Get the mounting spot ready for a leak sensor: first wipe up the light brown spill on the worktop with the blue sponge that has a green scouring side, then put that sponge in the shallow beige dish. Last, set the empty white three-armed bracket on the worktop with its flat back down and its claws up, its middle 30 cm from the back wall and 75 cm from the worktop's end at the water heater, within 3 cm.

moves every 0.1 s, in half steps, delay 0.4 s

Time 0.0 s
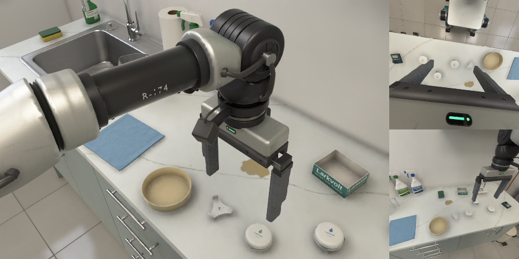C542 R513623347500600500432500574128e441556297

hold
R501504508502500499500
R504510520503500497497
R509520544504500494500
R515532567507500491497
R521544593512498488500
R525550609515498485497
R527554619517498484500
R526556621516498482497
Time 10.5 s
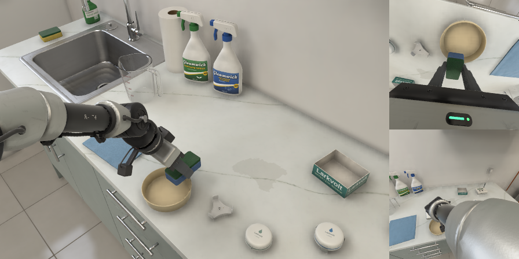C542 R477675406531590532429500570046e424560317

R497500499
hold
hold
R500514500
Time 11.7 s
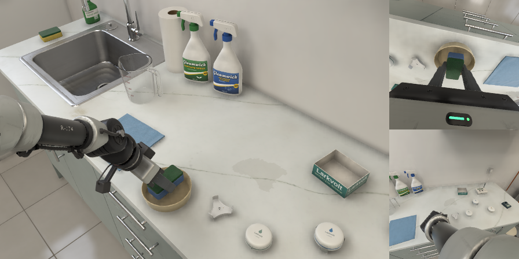C542 R469683402530590531428500570046e422561320

hold
R500500500500500500523
hold
hold
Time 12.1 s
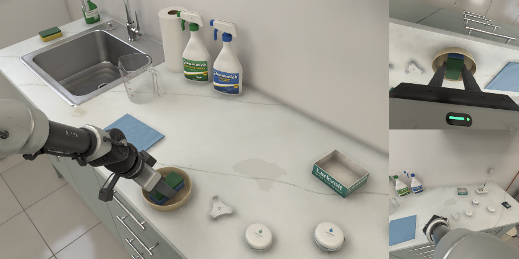C542 R469687401530590532428500570046e421561322

hold
R501486502
R501462502
R500440500
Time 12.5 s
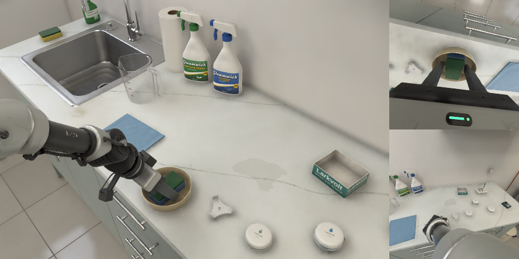C542 R469687401530590532428500570069e421561322

R499430498
R500440500500500500509
R501462502
R500482500
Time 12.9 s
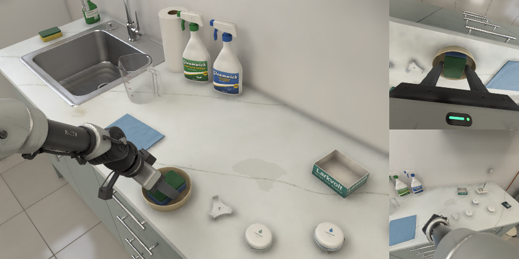C542 R469683402530590532428500570069e421560318

hold
hold
hold
hold
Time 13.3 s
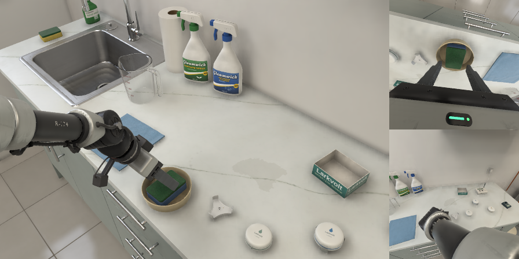C542 R469673402530590532428500569078e421557313

hold
R511502495498496501500
R522504491494492502500
R544508482492484506500
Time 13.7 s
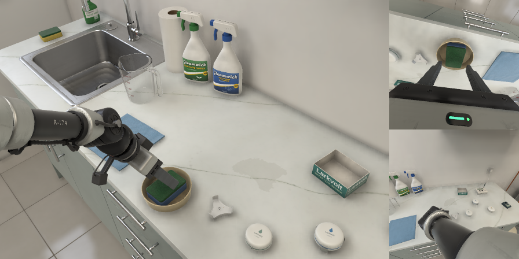C542 R469673401530590532428500570078e421557313

R563510474488476507500
R583512466484468509500
R592514460483464511500
R597514458483460511500
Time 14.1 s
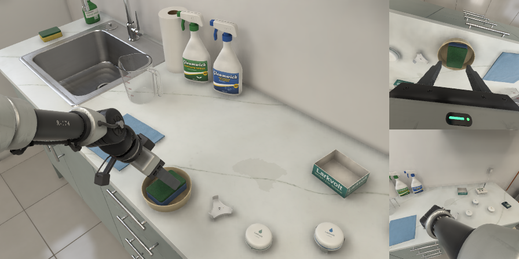C542 R473674400528591530425501566078e424558313

R596514456483460511500
R591512458482462510500
R582512462484468509500
R564510471488476507500
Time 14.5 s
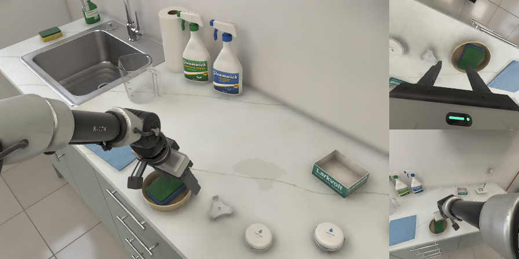C542 R488676393516595526413502549078e438560313

R544506480493484505500
R521504489496490502500
hold
R502500499
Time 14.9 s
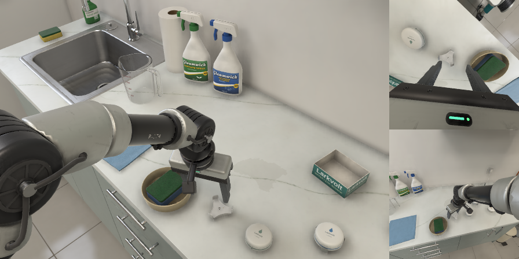C542 R503678387506598518405500530078e450566314

hold
hold
R501508502
R502518504
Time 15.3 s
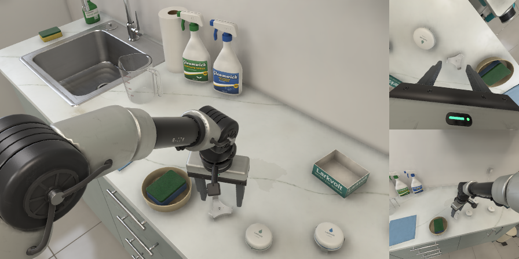C542 R506679385504598517403500525078e453567314

R502534504
R502544504500502500500
R501546502
R500542500
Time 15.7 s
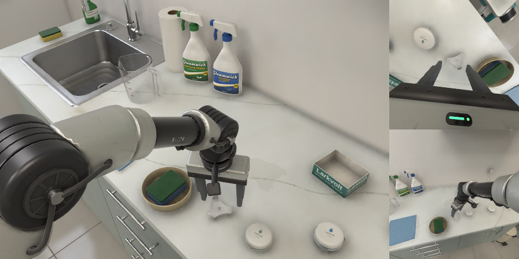C542 R506680385505598517403500525078e453567314

R500528500500500500500
R500516500
hold
hold
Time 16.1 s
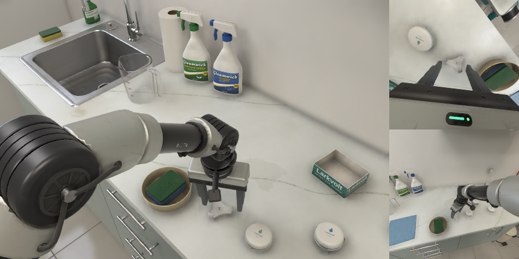C542 R507687386505598517403500526078e456570317

hold
R500500500500500500468
hold
hold
